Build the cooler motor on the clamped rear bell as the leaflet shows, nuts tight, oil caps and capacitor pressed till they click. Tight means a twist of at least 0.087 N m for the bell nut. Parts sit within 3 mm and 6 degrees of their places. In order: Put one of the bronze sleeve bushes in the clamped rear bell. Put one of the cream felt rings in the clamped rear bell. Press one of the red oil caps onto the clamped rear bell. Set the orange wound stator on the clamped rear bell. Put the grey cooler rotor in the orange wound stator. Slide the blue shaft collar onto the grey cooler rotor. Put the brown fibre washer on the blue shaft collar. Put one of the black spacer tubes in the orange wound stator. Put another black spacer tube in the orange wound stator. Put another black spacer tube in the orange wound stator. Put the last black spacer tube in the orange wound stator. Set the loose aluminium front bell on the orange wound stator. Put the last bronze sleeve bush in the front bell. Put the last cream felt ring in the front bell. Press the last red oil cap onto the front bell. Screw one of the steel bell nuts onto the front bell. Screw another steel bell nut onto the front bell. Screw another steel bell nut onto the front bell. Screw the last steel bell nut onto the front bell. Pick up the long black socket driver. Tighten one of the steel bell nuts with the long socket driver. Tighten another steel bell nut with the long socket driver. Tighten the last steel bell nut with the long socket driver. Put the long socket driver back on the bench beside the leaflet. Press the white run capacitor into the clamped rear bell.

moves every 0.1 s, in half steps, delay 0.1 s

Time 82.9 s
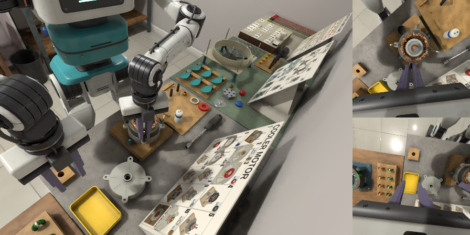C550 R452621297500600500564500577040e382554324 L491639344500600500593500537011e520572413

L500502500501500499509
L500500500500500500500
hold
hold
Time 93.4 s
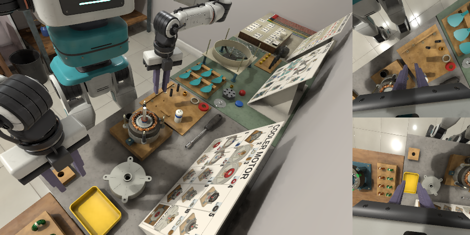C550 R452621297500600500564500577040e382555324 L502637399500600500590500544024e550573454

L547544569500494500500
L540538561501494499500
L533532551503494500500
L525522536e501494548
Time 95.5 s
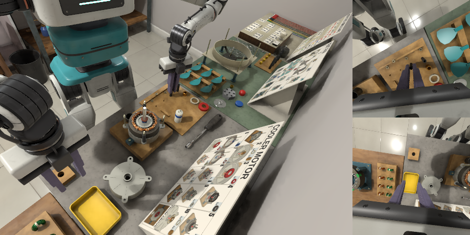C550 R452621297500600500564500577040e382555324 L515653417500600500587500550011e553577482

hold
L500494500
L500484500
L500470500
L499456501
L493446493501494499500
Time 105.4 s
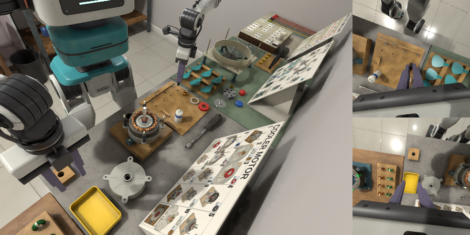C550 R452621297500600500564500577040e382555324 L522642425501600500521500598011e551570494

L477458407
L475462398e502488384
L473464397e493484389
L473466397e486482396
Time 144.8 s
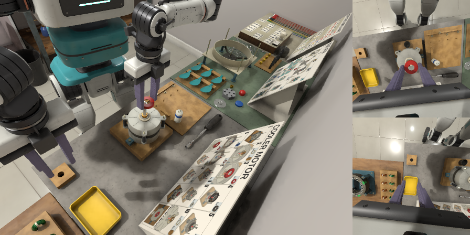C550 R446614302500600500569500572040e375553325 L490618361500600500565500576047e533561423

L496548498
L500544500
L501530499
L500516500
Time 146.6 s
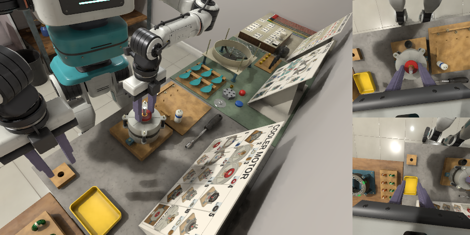C550 R446614302500600500569500572040e375552325 L490632361500600500565500576047e532569423

L500510500
L500512500
L500516500
L500516500501500499500
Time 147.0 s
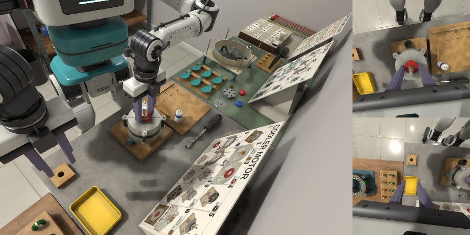C550 R446614302500600500569500572040e375552325 L490633361500600500565500576047e532569423

hold
hold
L500506500
L500500500500500500514
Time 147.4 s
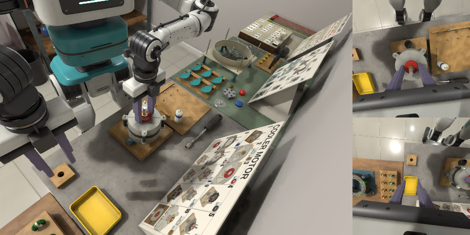C550 R446614302500600500569500572040e375552325 L490633360500600500565500576047e532569422

L500500500500500500509
hold
hold
hold
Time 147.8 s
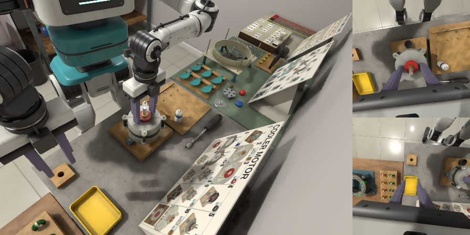C550 R446614302500600500569500572040e375552325 L490633360500600500565500576061e532569422

hold
L500496500
L500480500
L500462500
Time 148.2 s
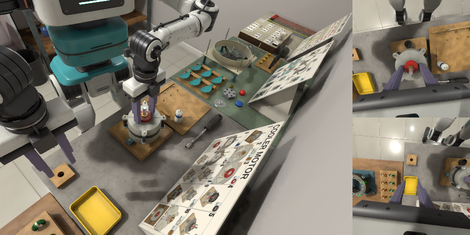C550 R446614302500600500569500572040e375552325 L490633361500600500565500576056e532569422

L499442501
Re500500500 L498432504500500500466e500460500
L502442514
L507464534
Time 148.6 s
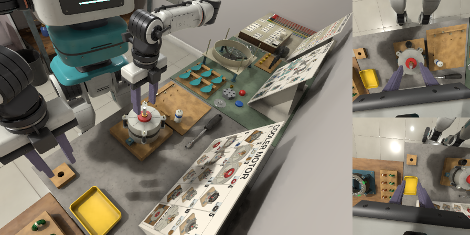C550 R446614302500600500569500572040e375552325 L490620361500600499565500576056e532563422

L510492561
L513516583
L515538590
L515550590503498500500
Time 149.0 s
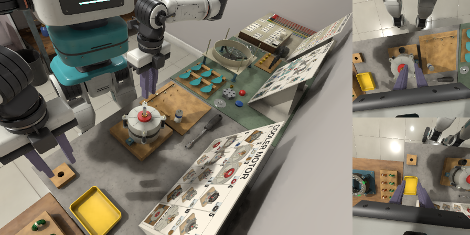C550 R446614302500600500569500572040e375552325 L492620375501600499565501576022e539562431

L513558588
L513560588
L513560585
L512560584e525526575
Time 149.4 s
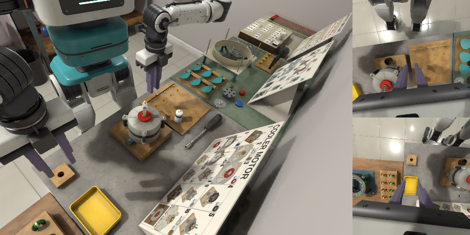C550 R446614302500600500569500572040e375552325 L495632395501600499564500577022e547569446

L512564581e521526576
L512564576e515526573
L510562558e509524557
L505558538500498500500
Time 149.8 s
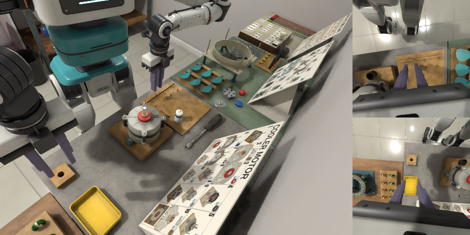C550 R446614302500600500569500572040e375552325 L497646412500600500564500577022e552576462

L501544518
L501528504
L501514499
L500504500
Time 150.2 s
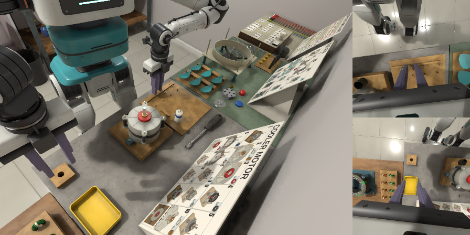C550 R446614302500600500569500572040e375552325 L498655415500600500563500577022e552580468

hold
hold
L500514500501502501500
L500526497
L501520499
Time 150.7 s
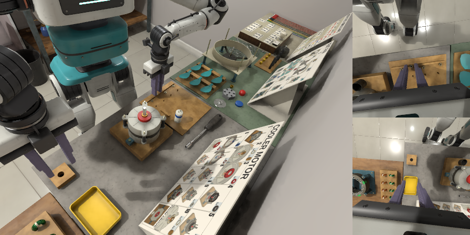C550 R446614302500600500569500572040e375552325 L498656415500600500564500577022e551581468

L500508500500500500478
hold
hold
hold
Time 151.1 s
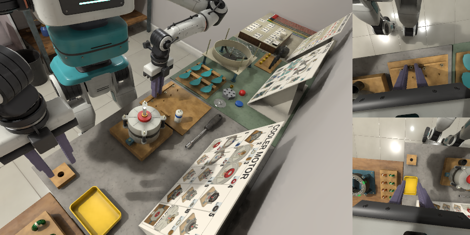C550 R446614302500600500569500572040e375552325 L498659415500600500564500577022e551582467

hold
hold
hold
L500494500
L500484497500498500500
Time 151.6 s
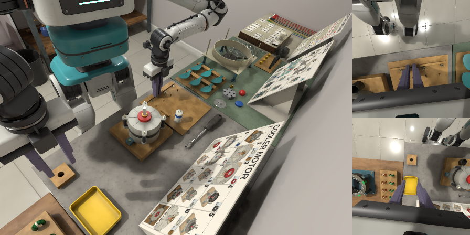C550 R446614302500600500569500572040e375552325 L498659415500600500564500577009e551582467

L496464487500486500500
L491446473500472500500
L487436450500458500500
L482434430500452500500
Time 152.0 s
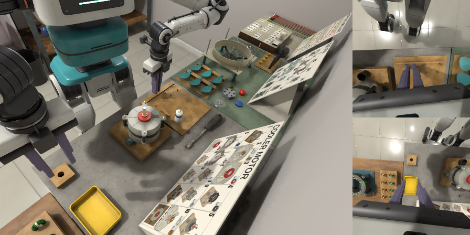C550 R446614302500600500569500572040e375552325 L497651412500600500555500583009e551580464

L479434421500450500500e481472417
L478436420500450500500e475466417
L478438420500450500500
L479442421500450500500
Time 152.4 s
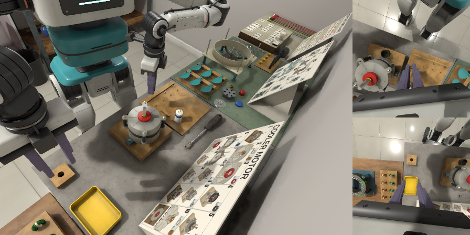C550 R446614302500600500569500572040e375553325 L493637396500600501520499598009e547574447

L482454430500458500500
L484470441497466500500
L489498458497474500500
L495520477497480500500
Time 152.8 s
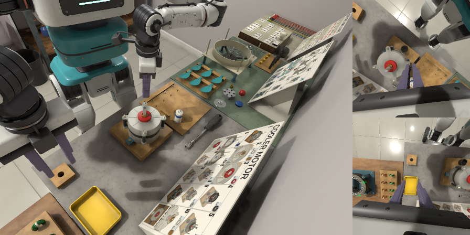C550 R446614302500600500569500572040e375553325 L488626379500600501485499599009e541569434

L499522490500488500500
L500512497
L500504500
hold
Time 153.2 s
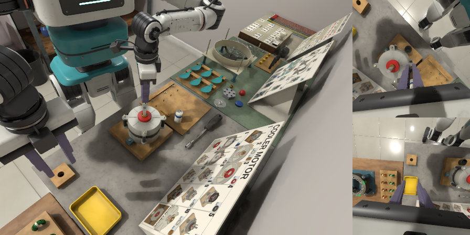C550 R446614302500600500569500572040e375553325 L488630377500600501478499598009e539571431

hold
L500502500499500499500
L500508500
L500510500
L500510500499500501500
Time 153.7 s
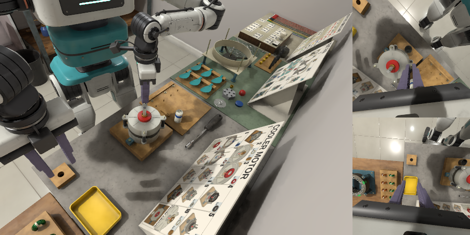C550 R446614302500600500569500572040e375553325 L488630377500600500478500598009e539571432

L500508500
L500508500
L500508500
L500508500
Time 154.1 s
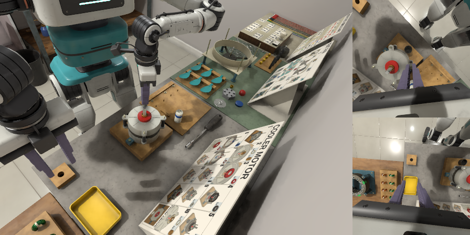C550 R446614302500600500569500572040e375553325 L488633377500600499478501598009e540572432

hold
L500500500
hold
hold
hold
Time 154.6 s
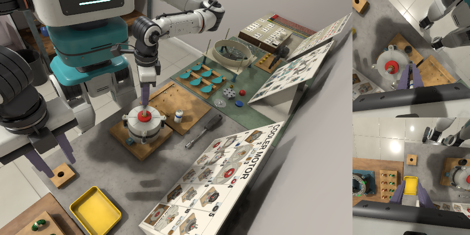C550 R446614302500600500569500572040e375553325 L488633377500600499478501598009e540572432

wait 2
L500500500500548500500
L500500500500594500500
L500500500500608500500
L500500503500610500500
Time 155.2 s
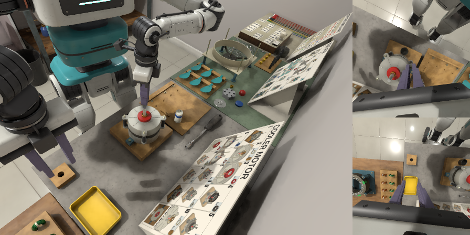C550 R446614302500600500569500572040e375553325 L488633377499600500523501597009e540572432

L500500503499610499500e501492501
L500500503500610500500
L500500503500610500500
L500500503501610499500
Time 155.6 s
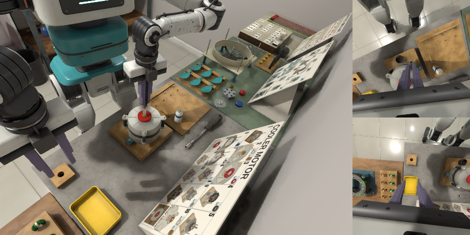C550 R446614302500600500569500572040e375552325 L488633377499600499588501548009e540571432

L500500503501610499500e499488496
L500500503500612500500
L500500503500612500500
L500500503501610499500
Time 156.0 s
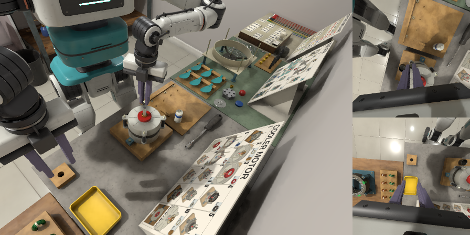C550 R446614302500600500569500572040e375553325 L488633377499600500594501467009e540570432

L500500503501610499500
L500500503500610500500e501494501
L501500501500610500500
L501500501501610499500
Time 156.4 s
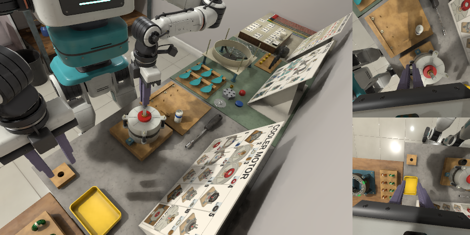C550 R446614302500600500569500572040e375553325 L488633377500600500539500408009e540569432

L501500501501610499500
L501500501500612500500e501494501
L501500501500612500500
L501500501500610500500
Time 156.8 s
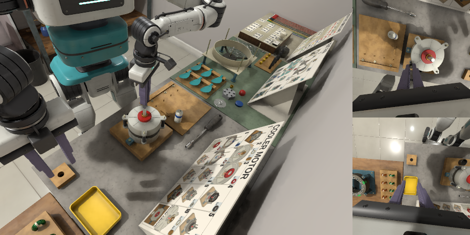C550 R446614302500600500569500572040e375552325 L488633377500600500457500410009e540569432

L501500501500610500500
L501500501500610500500
L501500501500610500500e501494501
L501500501500610500500
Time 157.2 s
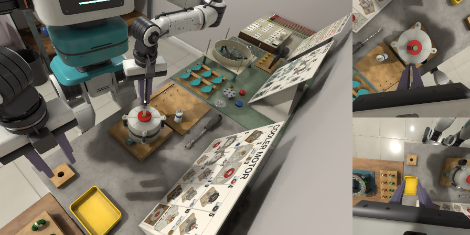C550 R446614302500600500569500572040e375552325 L488633377500600500404500472009e540569432

L501500501501610499500
L501500501500604500514
L501500501500566500507
hold
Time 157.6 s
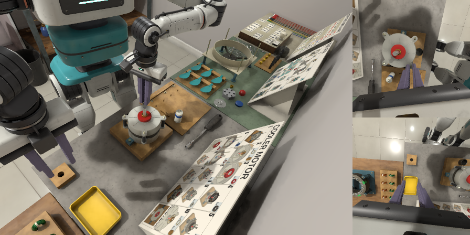C550 R446614302500600500569500572040e375552325 L488633377500600500409500542009e540568432

hold
hold
hold
L499500499500492500500
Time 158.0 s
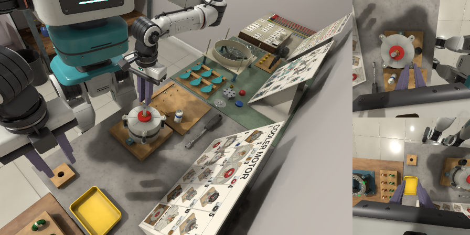C550 R446614302500600500569500572040e375552325 L488633378500600500414500550016e540568432

L500500500500452500500e499496499
L500500500500408500500
L500500500500388500500
L500500500500386500500e500500497
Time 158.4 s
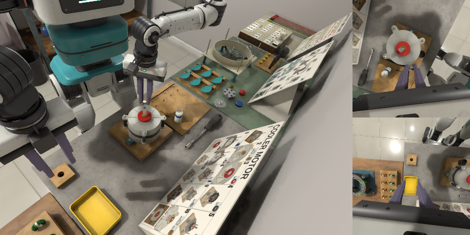C550 R446614302500600500569500572040e375552325 L488633378500600500400500506016e540568432

L500500500500386500500
L500498500500386500500
L500498500500384500500
L500502500501384499500
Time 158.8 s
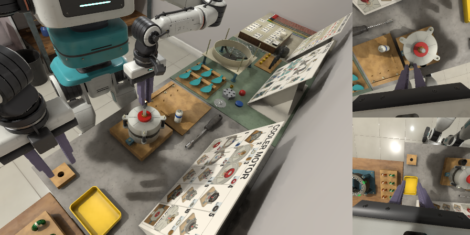C550 R446614302500600500569500572040e375553325 L488633377500600500423500436016e540568432

L500500500501386499500e499498499
L500500500500386500500
L499502501500386500500
L500502500500386500500
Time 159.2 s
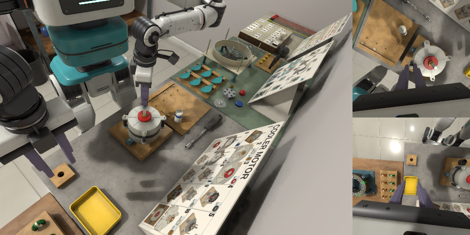C550 R446614302500600500569500572040e375552325 L488633378500600500511500401016e540569432

L500498500500384500500e500500500
L500500500500384500500
L500500500500386500500
L500500500500386500500
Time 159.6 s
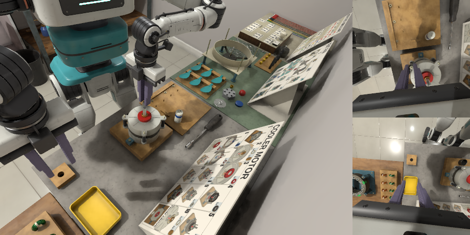C550 R446614302500600500569500572040e375553325 L488633378500600500583500445016e540570432

L500500500501386501500e501498501
L500500500501386501500
L500500500500384500500
L500500500500384500500
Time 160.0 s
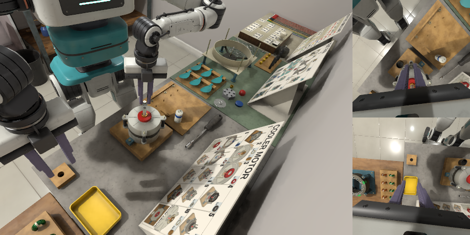C550 R446614302500600500569500572040e375553325 L488633378499600500596501528016e540570432

L500500500500386500500
L500500500500386500500
L500500500500386500500e500500500
L500500500500392500484
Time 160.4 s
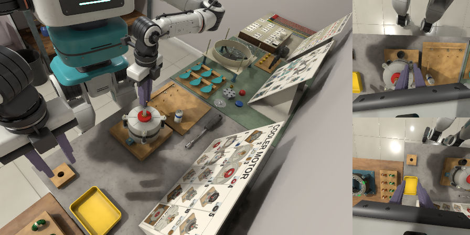C550 R446614302500600500569500572040e375553325 L488633378500600499540501592016e540572432

L500500500500432500500
hold
hold
hold
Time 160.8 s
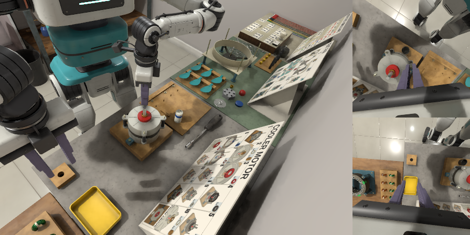C550 R446614302500600500569500572040e375552325 L488633377500600499500501600009e539572432

hold
hold
hold
L499500501500548500500
L499500501500596500500
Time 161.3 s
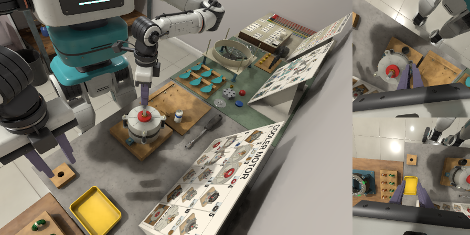C550 R446614302500600500569500572040e375552325 L488633377500600499501501600009e540572432

L499500501501614501500
L499500501501616501500e501492501
L500500503500616500500
L500500503500616500500
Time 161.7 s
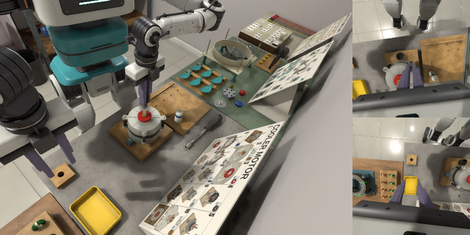C550 R446614302500600500569500572040e375552325 L488633377499600500571501570009e540572432

L500500503501616499500
L500500503501616499500
L500500503500616500500e500488497
L500500503500616500500
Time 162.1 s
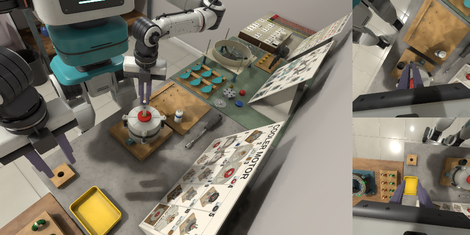C550 R446614302500600500569500572040e375552325 L488633377499600500600501491009e540571432

L500500503501616499500
L501500504501616499500
L501500504500616500500
L503500503500616500500e499490499
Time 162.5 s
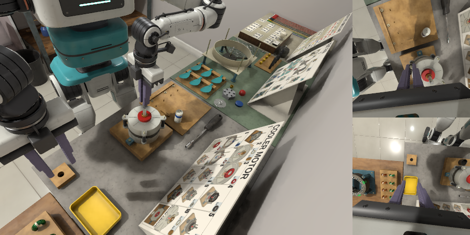C550 R446614302500600500569500572040e375553325 L488633377500600500557500418009e540570432

L501500501501616499500
L501500501501616499500
L501500501500616500500
L501500501500616500500
